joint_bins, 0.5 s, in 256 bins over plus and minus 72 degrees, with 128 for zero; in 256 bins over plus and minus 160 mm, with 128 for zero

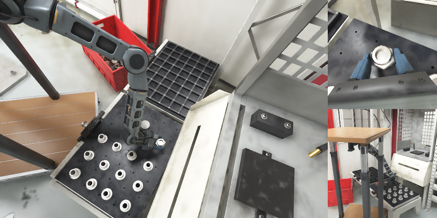R joints 10 65 141 80 164 68 -140, 747 -304 375, 71 -5 -70, -7 -100 0, 55. Torso joints 139. Camera 600 -593 1342, 20 45 -87, 97 -21 11

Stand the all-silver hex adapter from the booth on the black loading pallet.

128 127 128 126 128 127 128 123 128
